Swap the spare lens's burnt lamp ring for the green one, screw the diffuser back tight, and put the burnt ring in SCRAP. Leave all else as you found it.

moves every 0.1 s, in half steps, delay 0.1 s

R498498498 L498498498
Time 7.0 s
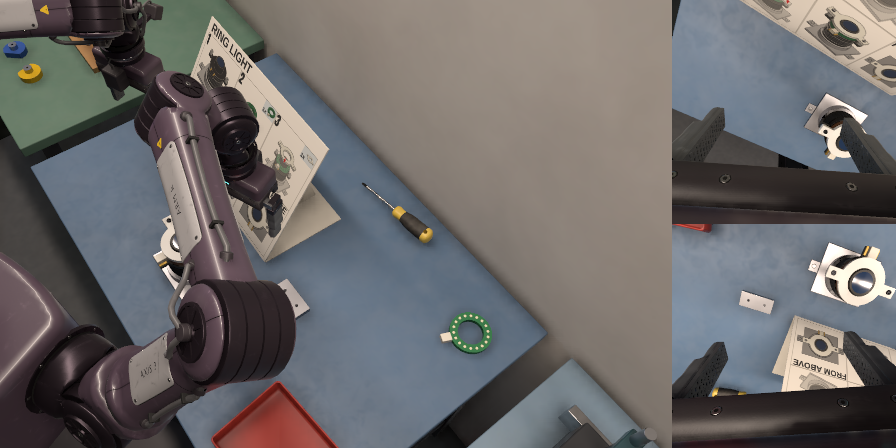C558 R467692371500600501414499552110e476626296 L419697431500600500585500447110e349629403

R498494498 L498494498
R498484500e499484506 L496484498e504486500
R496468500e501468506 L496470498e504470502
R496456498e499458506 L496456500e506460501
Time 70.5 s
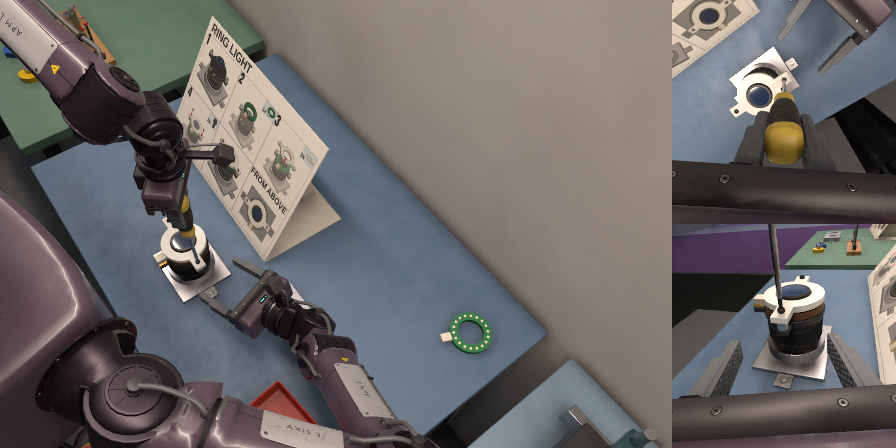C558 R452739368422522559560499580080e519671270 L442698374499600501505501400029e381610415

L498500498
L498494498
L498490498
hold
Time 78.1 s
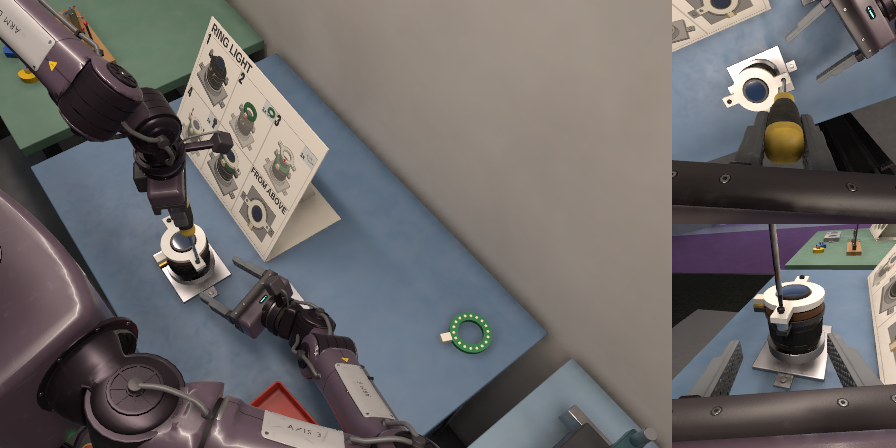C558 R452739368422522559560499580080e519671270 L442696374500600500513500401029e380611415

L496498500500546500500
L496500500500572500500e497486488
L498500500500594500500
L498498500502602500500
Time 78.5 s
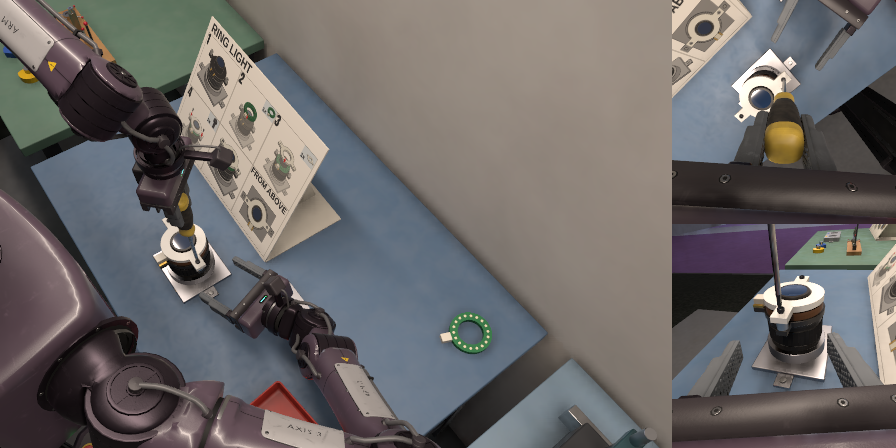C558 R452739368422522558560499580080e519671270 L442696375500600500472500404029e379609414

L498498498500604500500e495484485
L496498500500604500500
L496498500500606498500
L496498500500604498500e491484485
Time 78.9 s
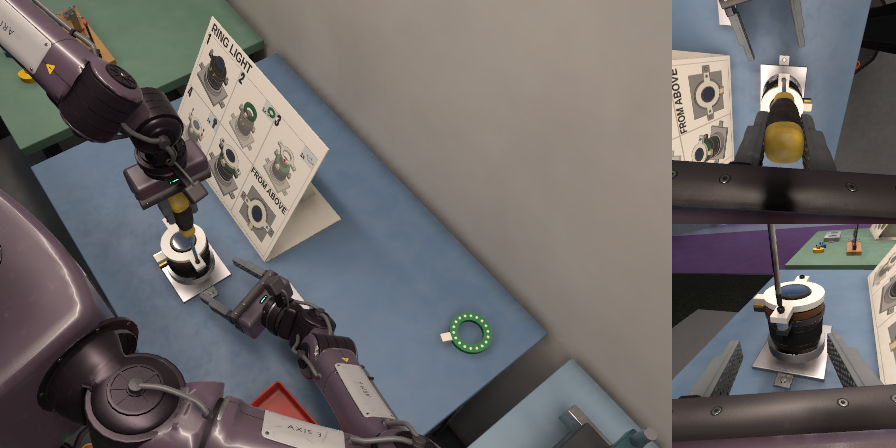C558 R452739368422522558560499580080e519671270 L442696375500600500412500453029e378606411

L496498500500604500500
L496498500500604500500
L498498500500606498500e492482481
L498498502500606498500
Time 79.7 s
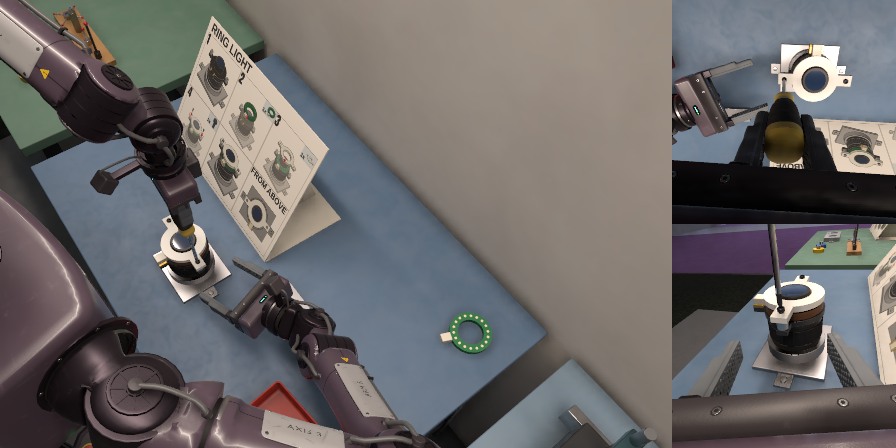C558 R452740368422522558560499580080e519671270 L442696375500600500455500589029e375599403

L496498500500604498500e494484477
L496498500500604500500
L496498500500604500500e503498494
L496498500500604500500
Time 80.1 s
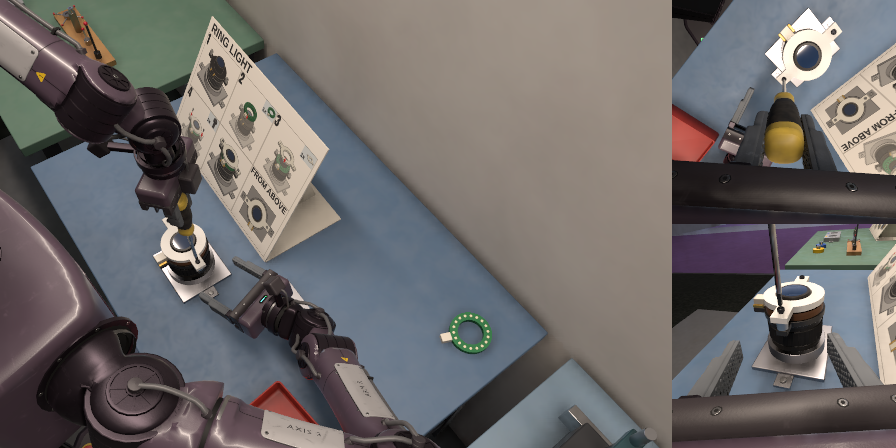C558 R452739368422522559560499580080e519671270 L442696375500600500533500594029e373595398

L496498500500606500500e502504504
L496498500500606500500
L496498500500600500500e505504509
L496498500500574500500
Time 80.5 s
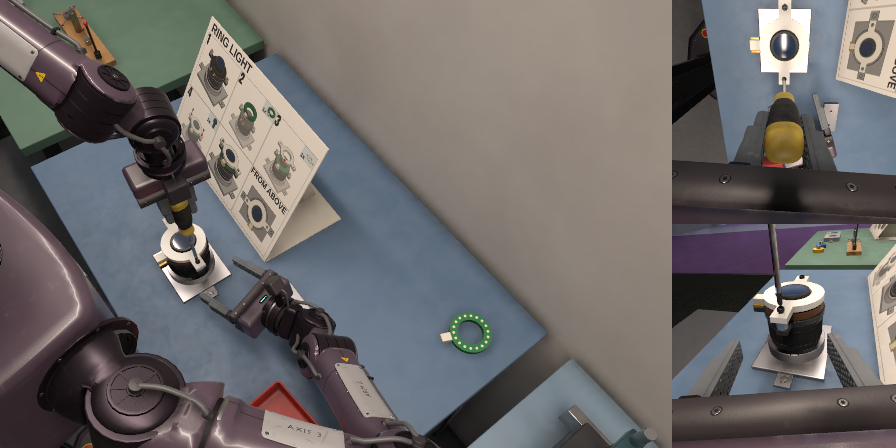C558 R452739368422522558560499580080e519672270 L442696375500600500590500543029e373595398

L496500500500544500500
L496504500500520500500
L496508500
L496510500
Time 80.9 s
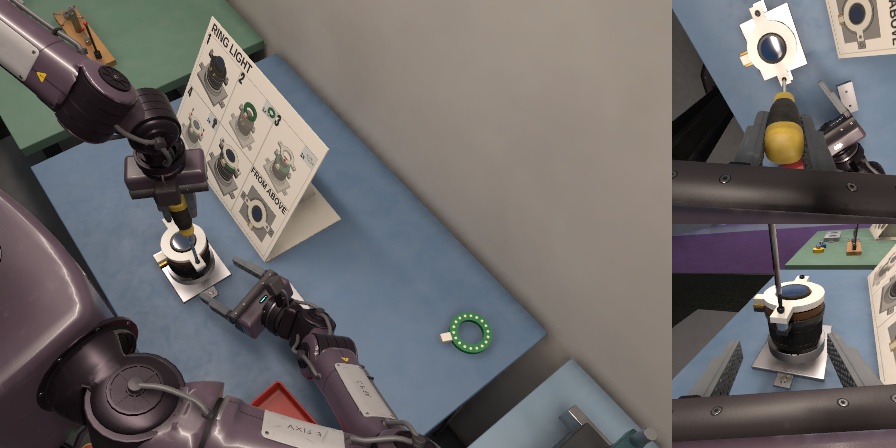C558 R452739368422522559560499580080e519671270 L442697374500600500599500515029e374595399

L496508500500500500500
L496508498
hold
hold
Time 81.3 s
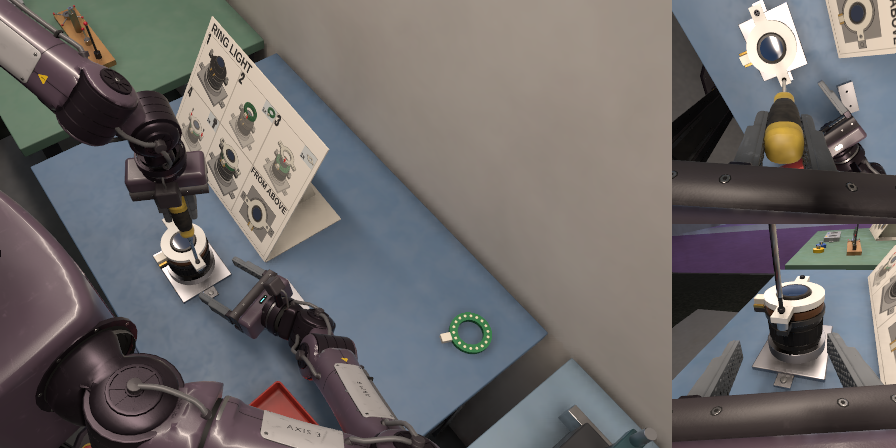C558 R451739368422522559560499580080e519671270 L442697374500600500599500514029e374596399

hold
L496508502498478500500
L496508502498452500500
L496508500500426500500
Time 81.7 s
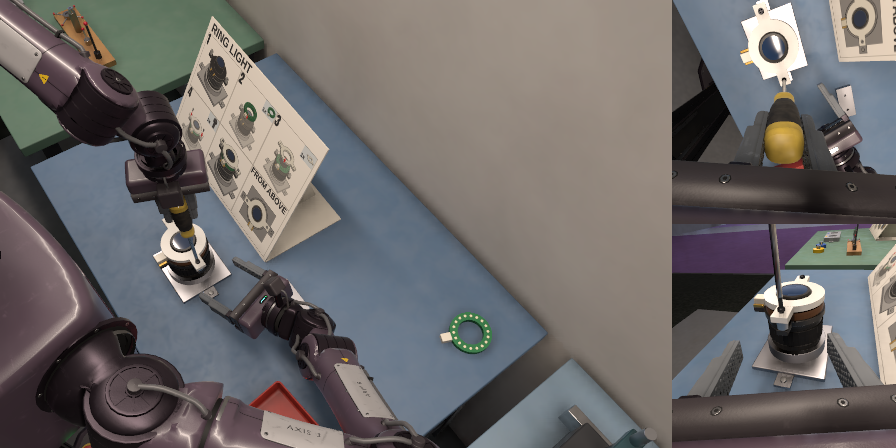C558 R452740368422522559560499580080e519671270 L442697374500600500597500525029e375596400

L496506500500406500500
L496506500500398500500
L496508502498396500500e508518521
L494508501498394498500
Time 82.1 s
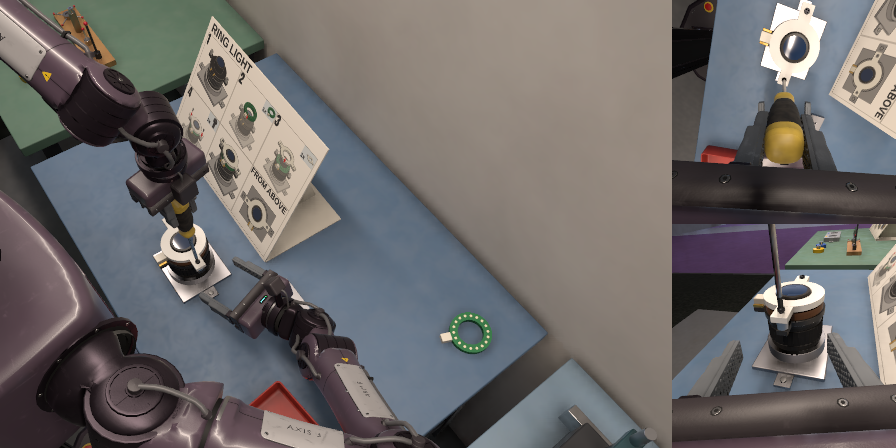C558 R452739368422522559560499580080e519671270 L443697374500600500559500581029e376599404

L494506499500394498500
L496506500500396500500
L498506500498394500500e514520518
L498506500498394500500
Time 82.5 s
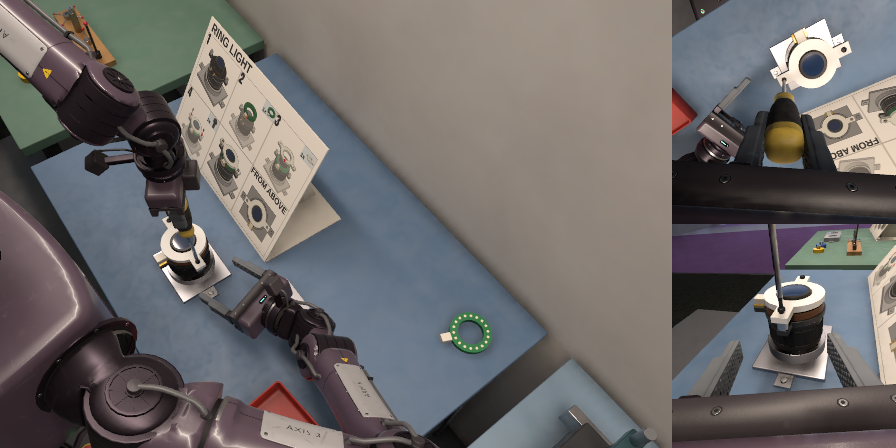C558 R452739368422522559560499580080e519671270 L442697375500600500474500597029e377604409

L496506500498396500500
L496506500500396500500e508518517
L496506500498394500500
L496506500498394500500
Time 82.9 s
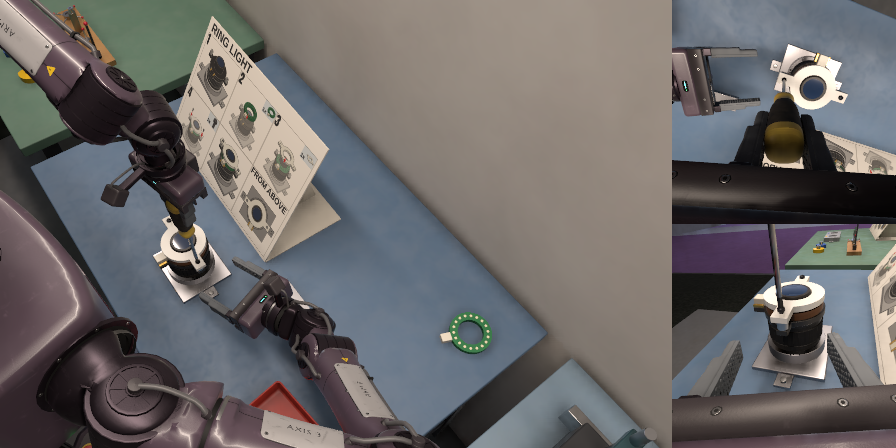C558 R451740368422522558560499580080e519671270 L442697375500600500419500558029e379606411

L496508500500396500500e510518515
L496508500498394500500e509516513
L496508500498394500500e509518513
L496508498498396500500e506508505
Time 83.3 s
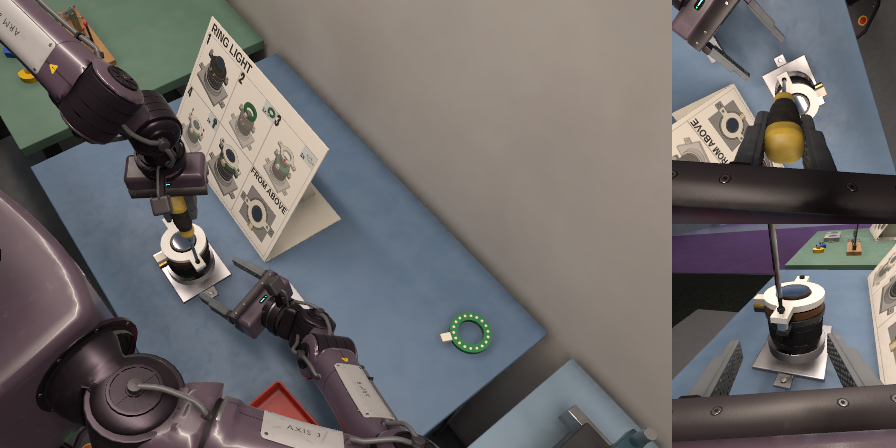C558 R452739368422522559560499580080e519671270 L442697375500600501403500474029e380610415

L498508498498396500500e502502500
L498508498498394500500e506508505
L498508500498394500500e505512509
L496508500498396498500e500502502
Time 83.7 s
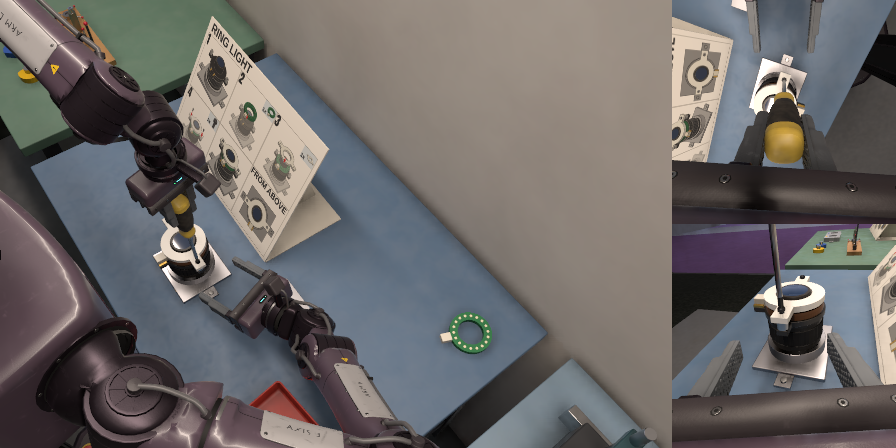C558 R451739368422522558560499580080e519671270 L442697375499600501450500413029e381610414

L496508500498398498500e500504504
L496508500498416498500e503512508
L498506500498440500500e505514509
L498502500500466500500
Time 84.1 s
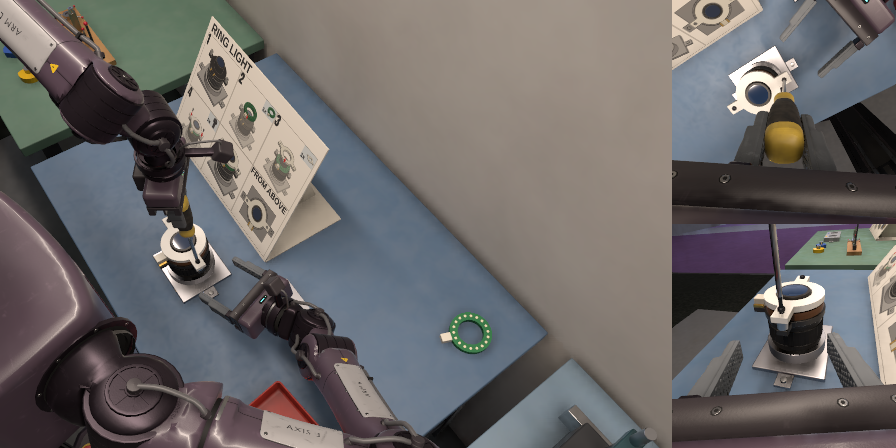C558 R451739368422522558560499580080e519671270 L442697374500600501505501400029e381610415

L496498500
L496494500
L496490498
L496490498
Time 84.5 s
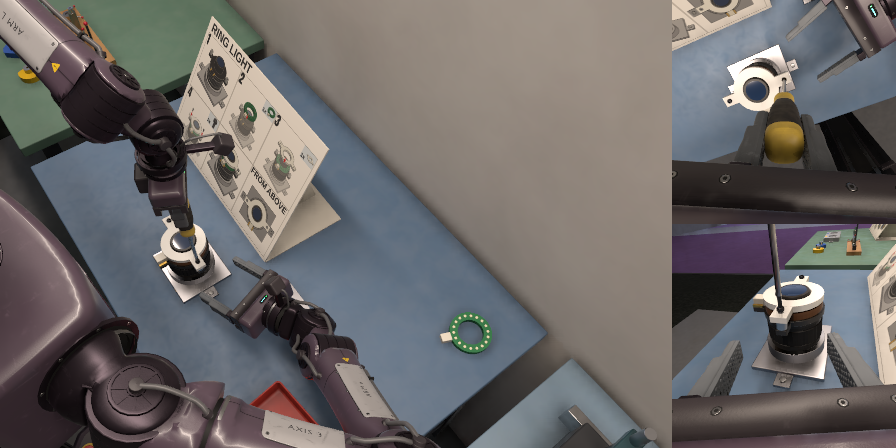C558 R452739368422522558560499580080e519671270 L442696374499600500514501401029e381611415

hold
hold
hold
L498500500498522500500
L496500500498548500500
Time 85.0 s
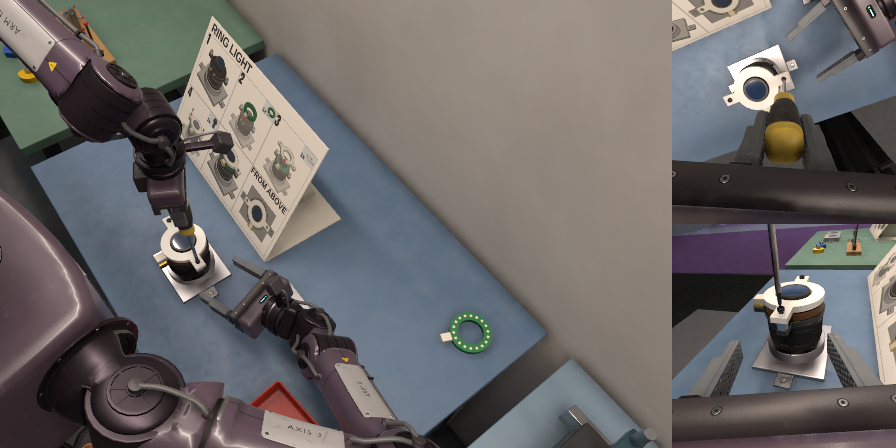C558 R452739368422522559560499580080e519671270 L442696374500600501514501401029e380610415

L496500502500574498500e495488491
L496498500502594498500
L496498498500602500500
L496500498500604500500e495486485
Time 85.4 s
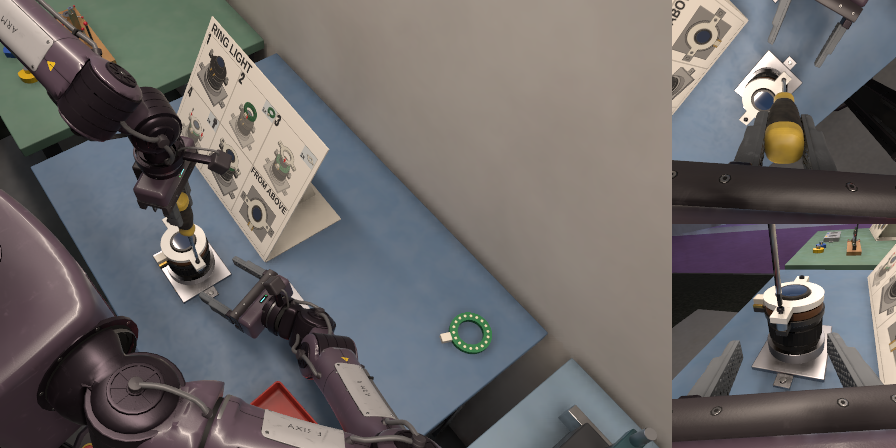C558 R452739368422522558560499580080e519671270 L442696374500600500454500411029e379608413

L498500500500606500500
L496500502500606500500
L496498502500606498500e492484483
L496498500500604498500
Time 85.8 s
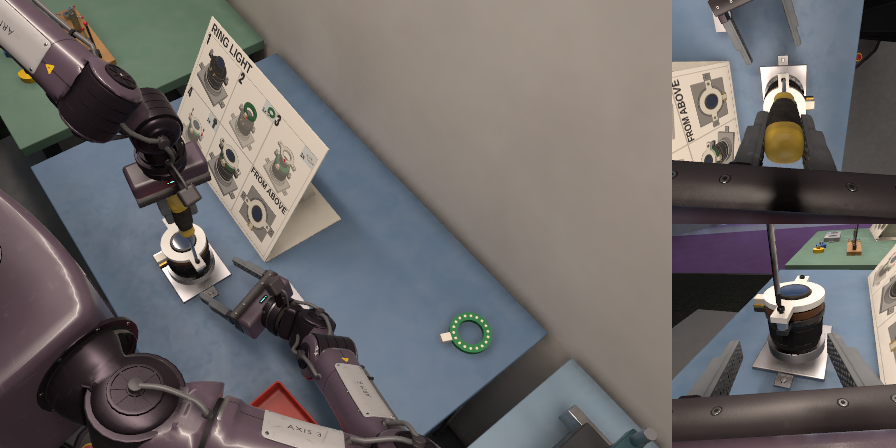C558 R452739368422522558560499580080e519671270 L442696375500600500404500472029e377604410

L496498500500604500500
L496498500500604500500e494482481
L498498500500606498500
L498498500500606498500
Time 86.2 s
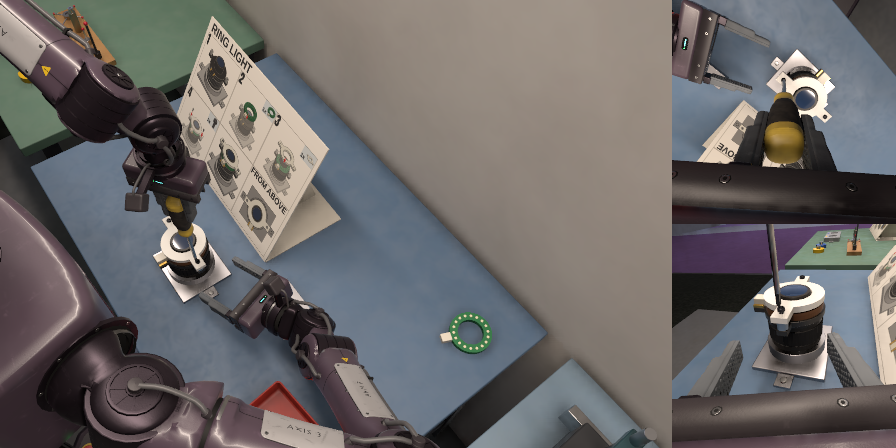C558 R452739368422522559560499580080e519671270 L442696375500600500408500539029e376601407

L496498502500604500500e494484479
L496498500500604500500
L498498500500606498500
L498500500500606498500e496484477
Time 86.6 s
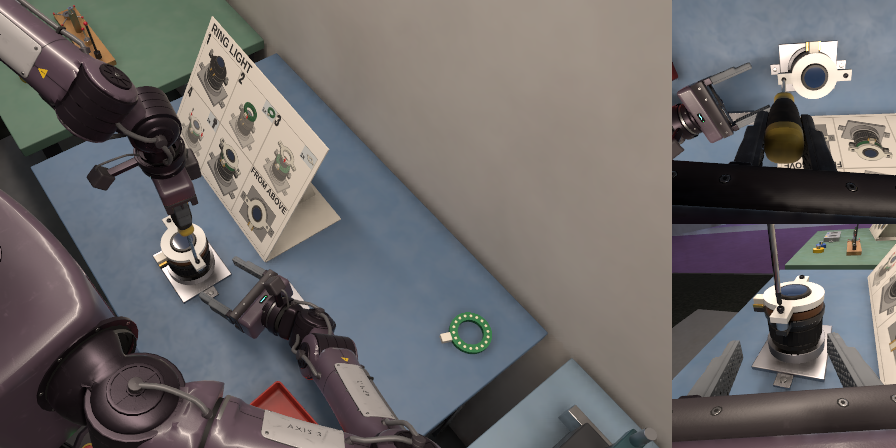C558 R452740368422522558560499580080e519671270 L442696375500600500464500593029e374598403

L498498500500604500500
L496498500500604500500e501496492
L496498500500604500500
L496498500500606500500e502502500
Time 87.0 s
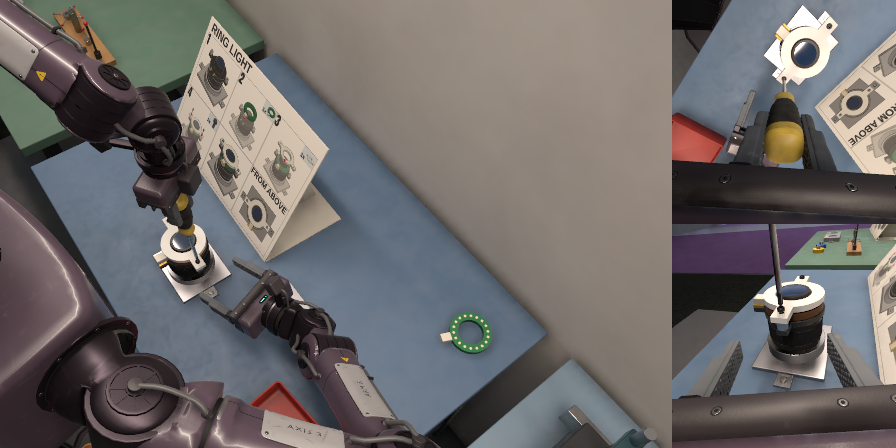C558 R452739368422522559560499580080e519671270 L443696375500600500542500591029e373595399

L496498500500606500500e504504502
L496500500500600500500
L496500500500574500500e502500500
L496500500500544498500e505508513
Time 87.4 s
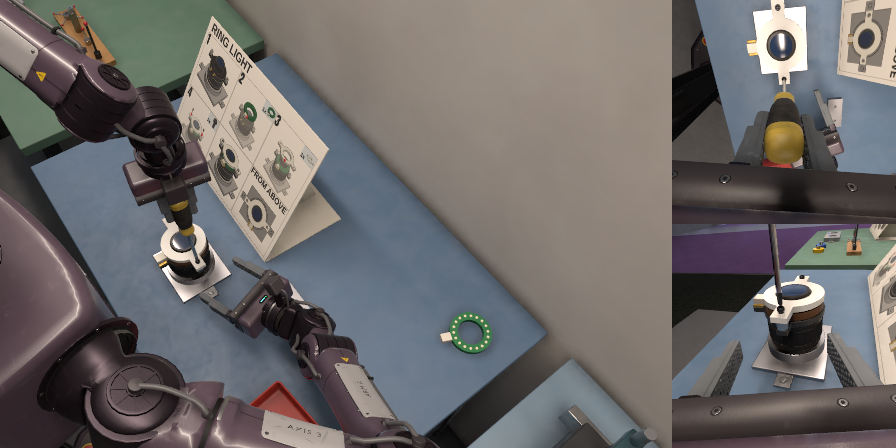C558 R452739368422522558560499580080e519671270 L442696374500600499594500534029e373595398

L496502500500520498500
L496506500
L498508500
L498506500
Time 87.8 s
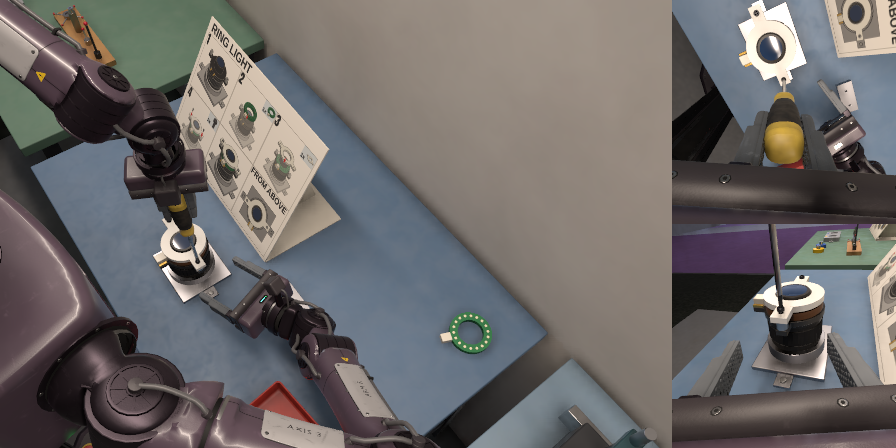C558 R452739368422522559560499580080e519671270 L442697374500600500599500514029e374596400

L498506500
hold
hold
L498506502500478500500
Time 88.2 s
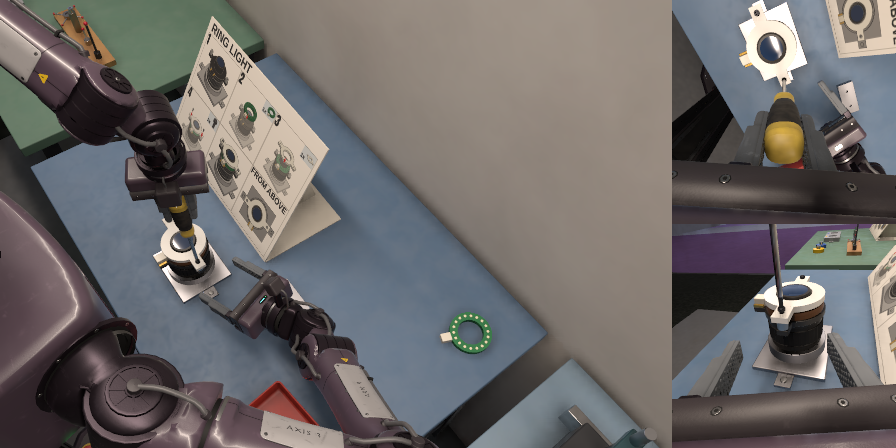C558 R451739368422522559560499580080e519671270 L442697374500600500599500514029e374596400

L498506502500452500500
L498506502500426498500
L496508502500406498500
L496508502500398498500
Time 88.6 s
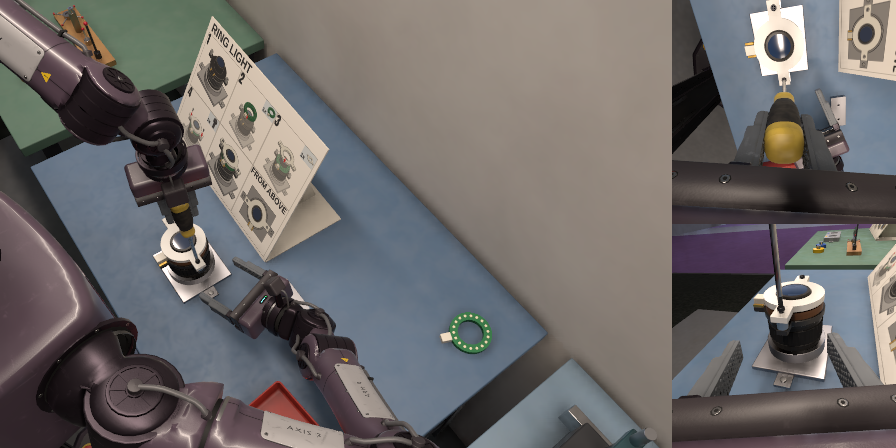C558 R452740368422522559560499580080e519671270 L442697374499600500589501545029e375598402

L496508502500396498500e510518521
L498508500500394500500e512516517
L498508500500394500500e512518519
L496508500500396500500e512520519
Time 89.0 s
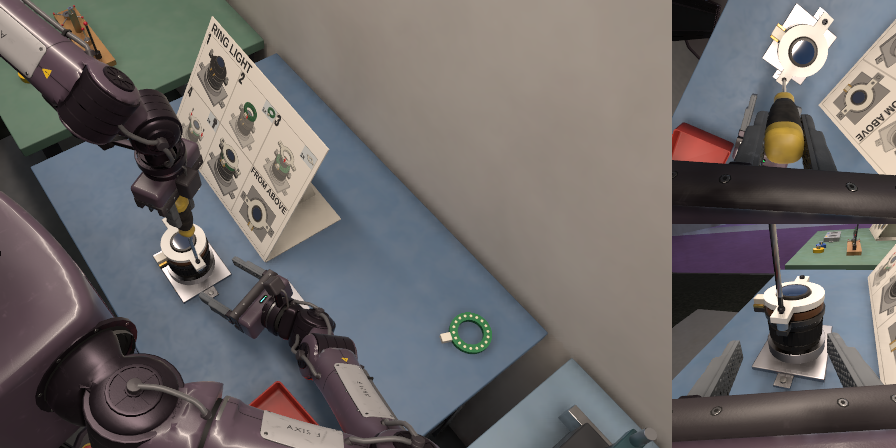C558 R451739368422522559560499580080e519671270 L443697375500600500532500595029e376601406

L496508502500394500500e510520521
L496508502500394500500e510520519
L496508500500394498500e510520519
L496508500500394498500e510520517
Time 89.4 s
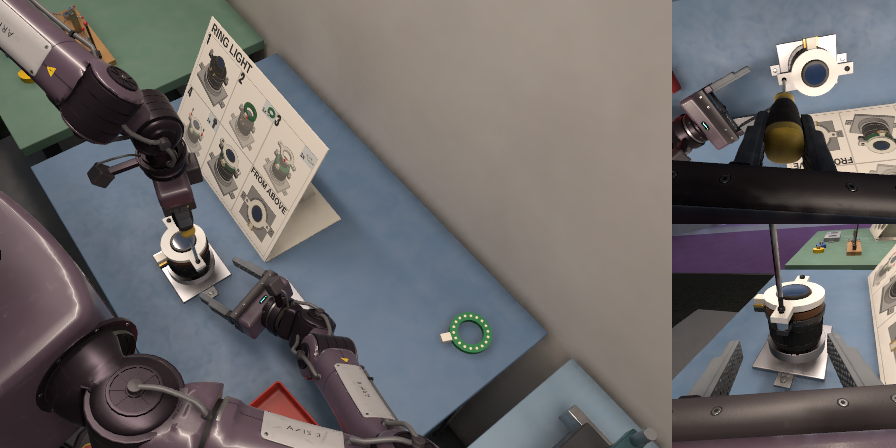C558 R452740368422522559560499580080e519671270 L443697375500600500447500585029e378606411

L496508500500396500500e510520517
L496508500500396500500e510520517
L496508500500394500500e508520517
L496508500498394500500e508520517
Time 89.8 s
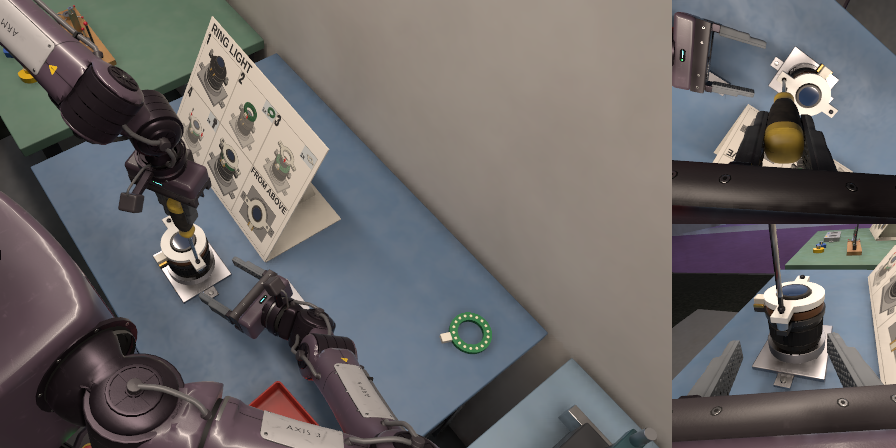C558 R452739368422522559560499580080e519671270 L442697375500600501403500523029e380609413

L496508500498396500500e509520515
L496508500500396500500e502502502
L496508500500394500500e500500500
L496508500500394498500e503510508
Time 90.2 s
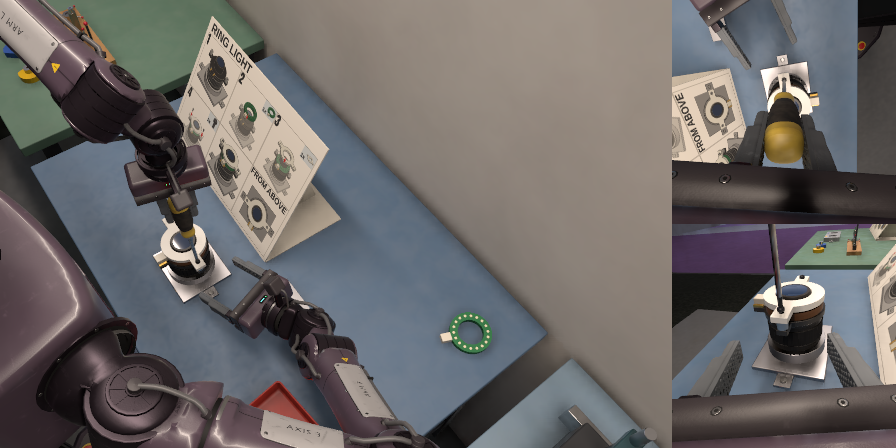C558 R451739368422522558560499580080e519671270 L442697375500600500415500448029e380610414

L496508502500394498500e501506506
L498508502498394500500e500500500
L498508502498398500500e504506504
L498508500500418500500e507512509
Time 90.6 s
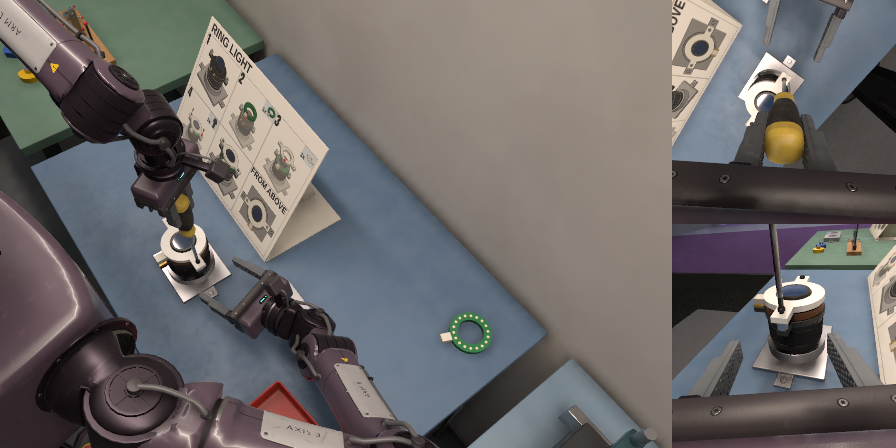C558 R452739368422522559560499580080e519671270 L442697375500600500468500405029e380610414

L498506500500440498500e505512509
L498502500500466498500
L498498500
L498494500
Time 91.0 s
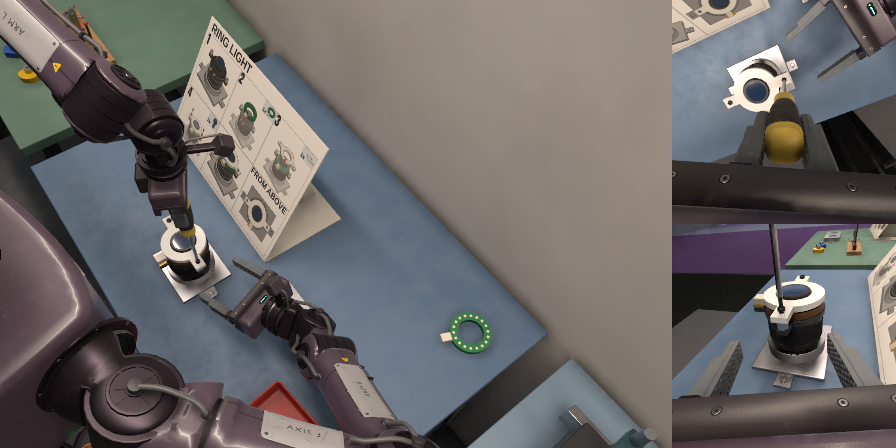C558 R452739368422522558560499580080e519671270 L442697375499600500513500401029e381611415

L498490498
hold
hold
L496498500
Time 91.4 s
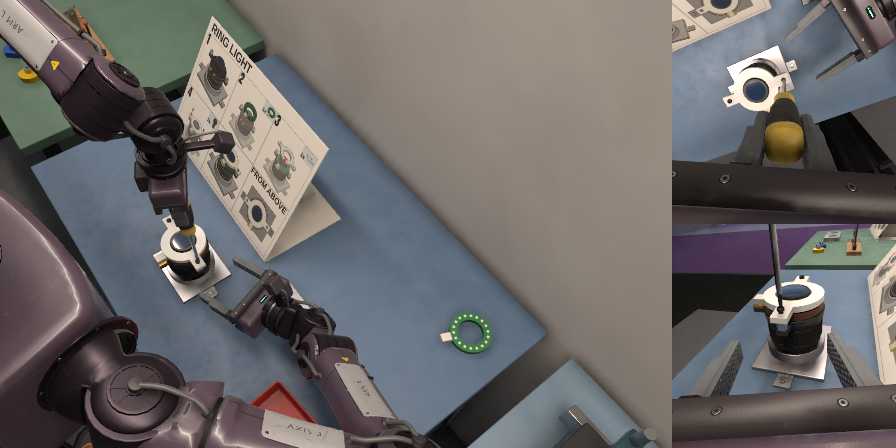C558 R452739368422522559560499580080e519671270 L442696374500600500514500401029e381611415

hold
L496498502500504500500
L496498500500522500500
L496498500500546500500
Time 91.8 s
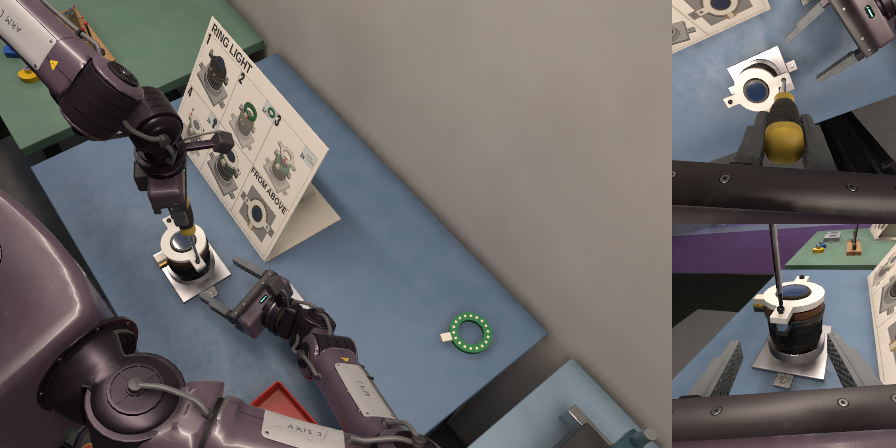C558 R452739368422522559560499580080e519671270 L442696375500600500507500400029e380611415

L496500500500574500500
L496500502500594500500e493484487
L496498502500602500500
L496498500500604498500
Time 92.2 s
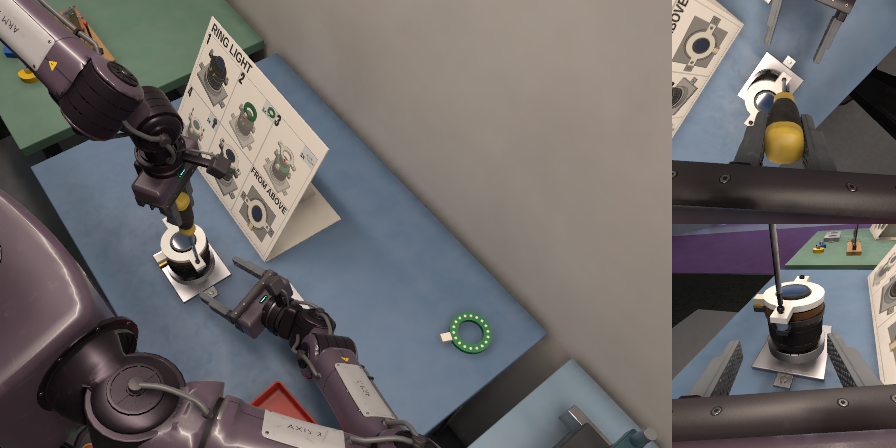C558 R452739368422522558560499580080e519671270 L442696375500600500445500417029e379608413

L496498498500604498500e493484485
L496498500502604500500
L496498500502604500500
L498500500500604500500e493486485
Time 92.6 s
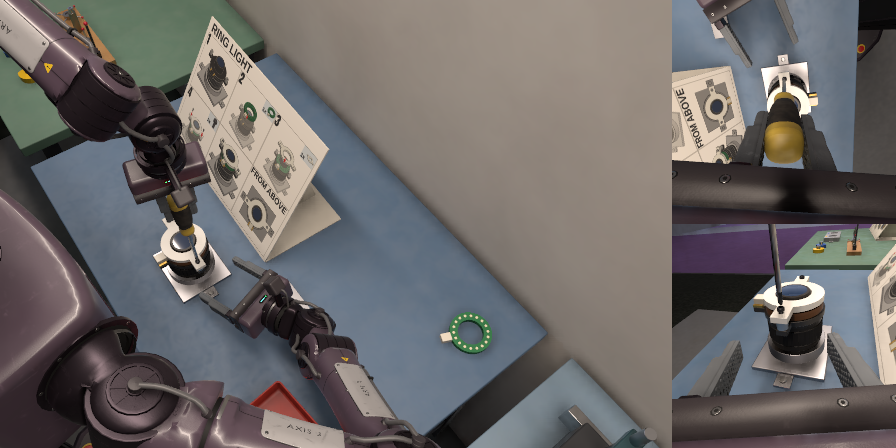C558 R452739368422522558560499580080e519671270 L442696375500600501402500481029e378604410

L496498500500606500500
L496498500500606500500e492484483
L496498500500606498500
L496498498500604498500e492484481
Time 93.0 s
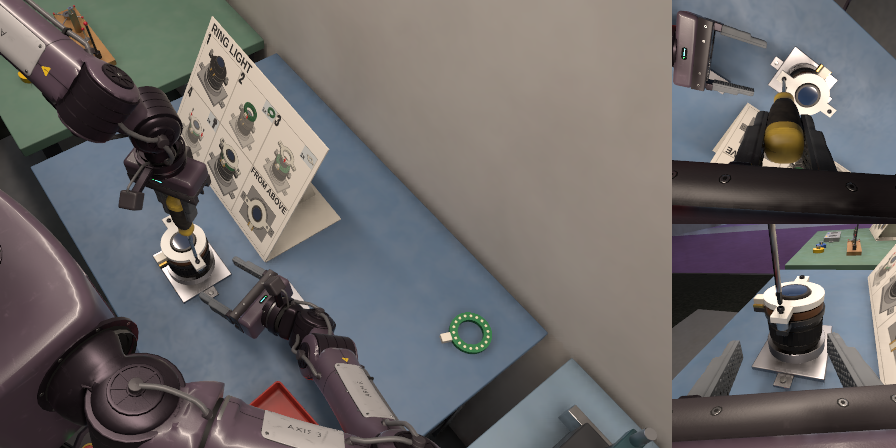C558 R452739368422522558560499580080e519671270 L442696375500600500413500549029e376602407

L496498498500604500500
L496498500500606500500
L498498502500606500500e494484479
L498500502500604500500
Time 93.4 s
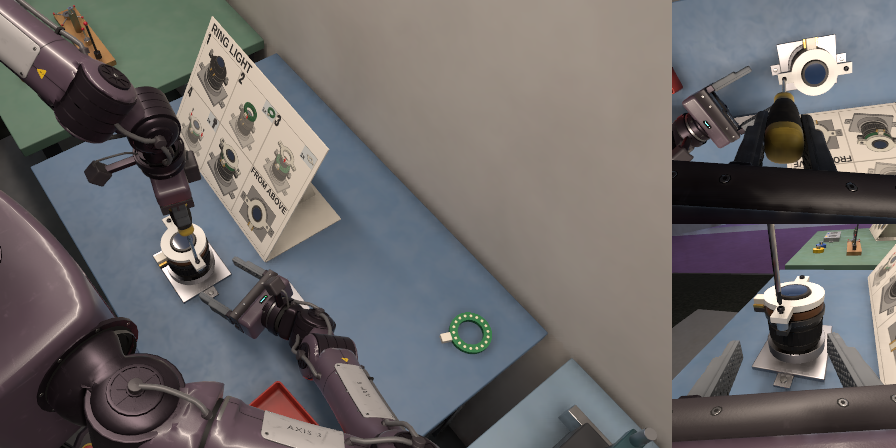C558 R452739368422522559560499580080e519671270 L442696375500600500474500597029e374599403

L496500500500604500500
L496500500500606500500
L498498500500606500500e501496494
L498498502500604500500
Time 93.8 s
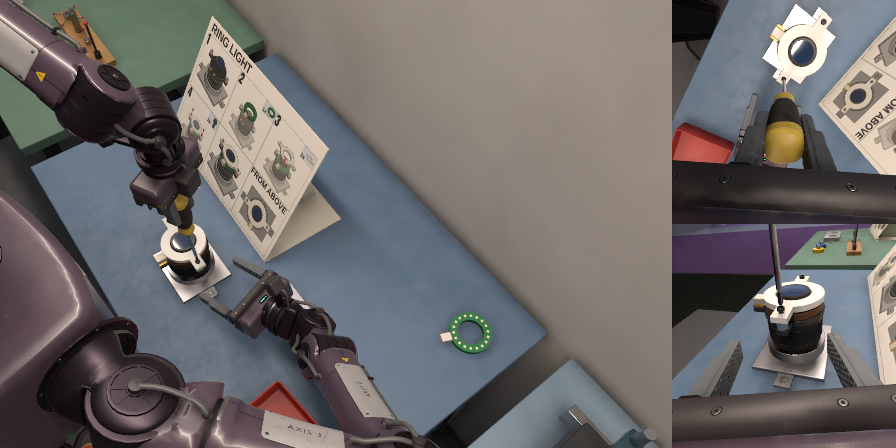C558 R452739368422522559560499580080e519671270 L442696375500600500551500586029e373595399

L498498502500604500500e504502504
L496498500500600500500
L496500500500574500500
L494500497500544500500e504502502
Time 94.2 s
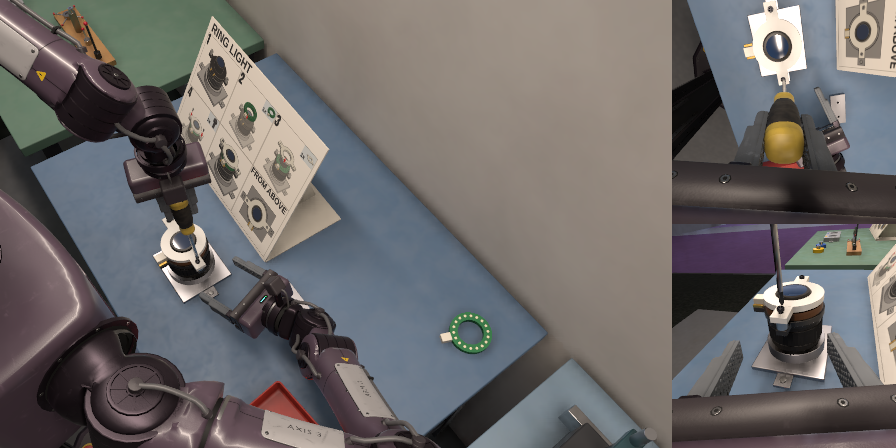C558 R452739368422522558560499580080e519671270 L442696375500600500596500528029e373595399

L496502498500522500500
L496506498e510512515
L496508498
L496508500
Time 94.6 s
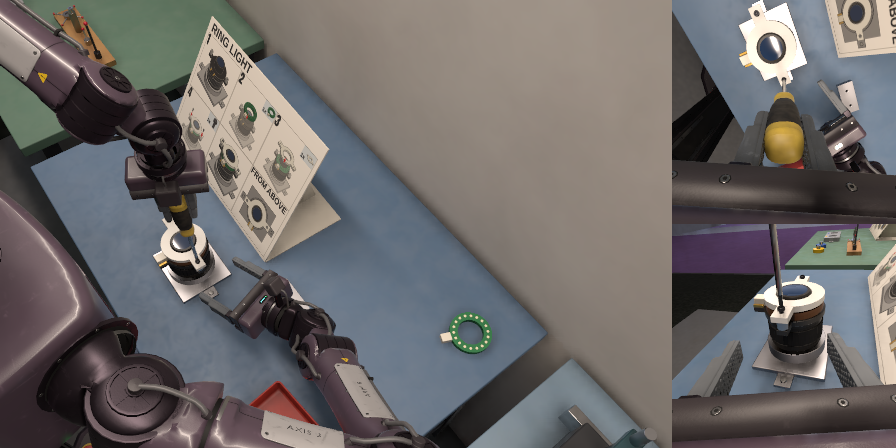C558 R452740368422522559560499580080e519671270 L442697374500600500599500514029e374596400

hold
hold
hold
hold
L496504502500478498500
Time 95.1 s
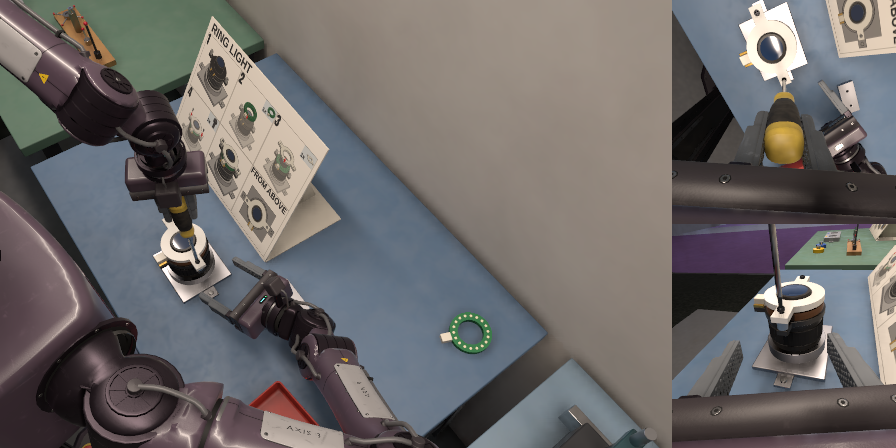C558 R452739368422522559560499580080e519671270 L442697374500600500599500514029e375597400

L496504502500452498500
L498504502500426500500
L498504502500406500500
L498504502500396500500e510516519
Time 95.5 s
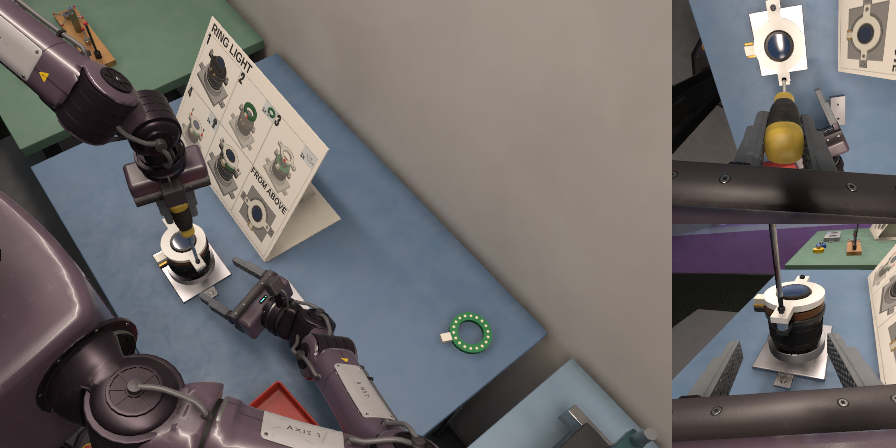C558 R451739368422522559560499580080e519671270 L442697374500600500589500545029e375598403

L498504502500396500500
L496504500500396498500
L496504500500394498500e510518519
L496504500500394500500
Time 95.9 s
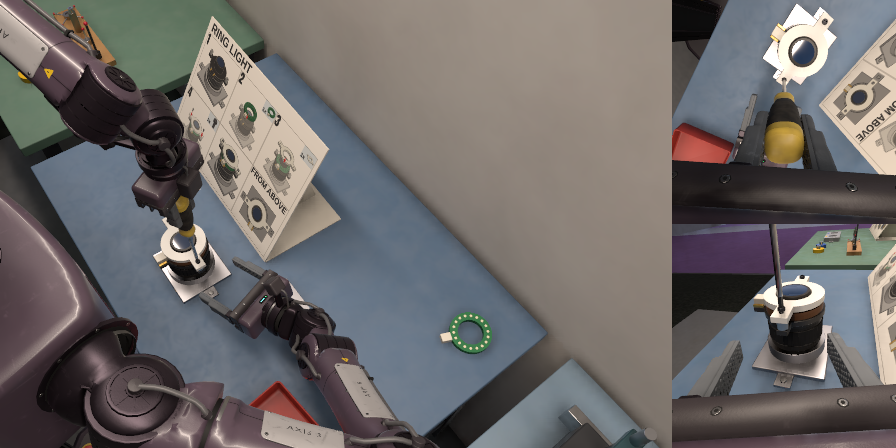C558 R452739368422522559560499580080e519671270 L443697375500600500533500595029e377602407

L498506500500394500500
L498506500500394500500e510518515
L496506500500394500500
L496506500500396498500
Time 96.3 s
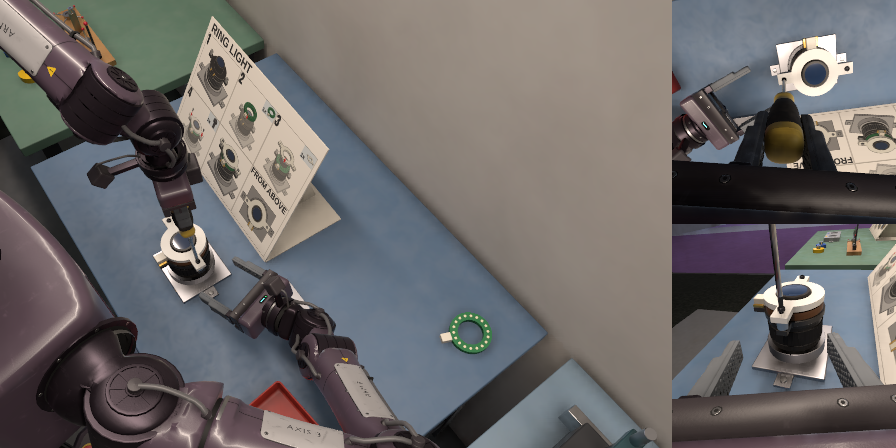C558 R452740368422522558560499580080e519671270 L443697375500600500456500590029e379605410

L496504500500396498500e508518517
L496504500498394500500
L496504500498394500500e507516515
L496504500500396500500
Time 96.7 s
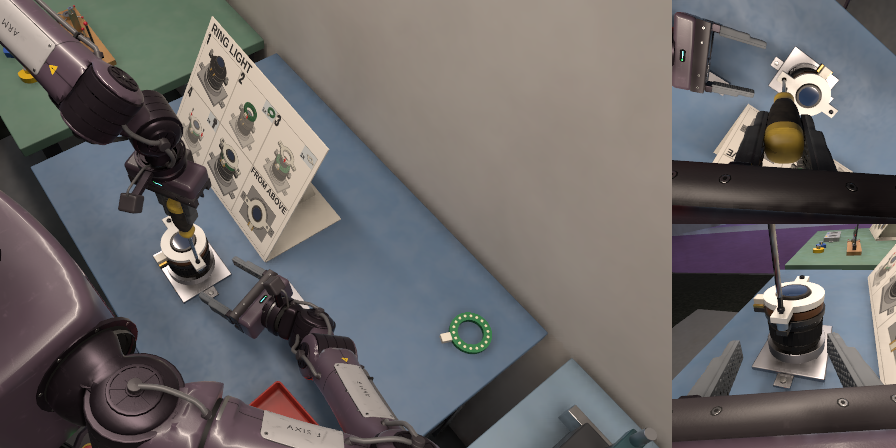C558 R452739368422522559560499580080e519671270 L442697375500600500403500522029e380609414

L496504500500396500500e502506504
L496504500500394500500e498498498
L496504500500394498500
L496504500500396498500e505510509
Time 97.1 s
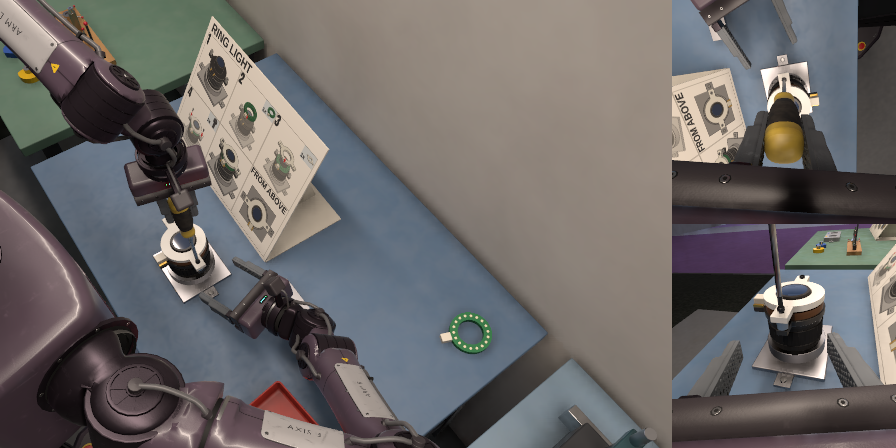C558 R452739368422522558560499580080e519671270 L442697375500600501415500447029e380610415

L496504500498396500500e498496498
L498504500498394500500
L496506500500398500500e505512509
L496506500500418500500
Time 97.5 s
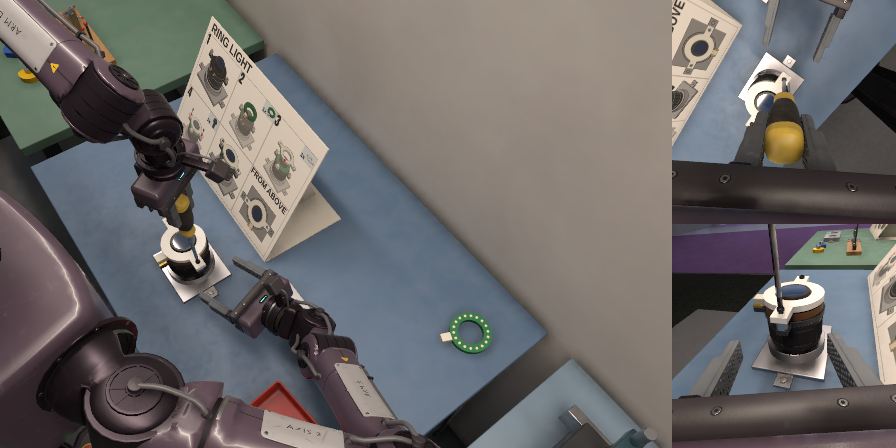C558 R452739368422522559560499580080e519671270 L442697375500600500468500405029e380610415

L496504502500440498500
L498500502500466498500
L498494500
L498490498e495488491
